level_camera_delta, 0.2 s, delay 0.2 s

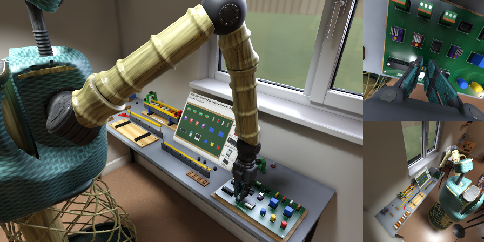R 240 731 748, 0 100 0, 70 0 -72, 14. Base. Camera 1515, 0 47 88, 100 1 0

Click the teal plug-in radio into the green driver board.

R500496500500500500512 B500500500
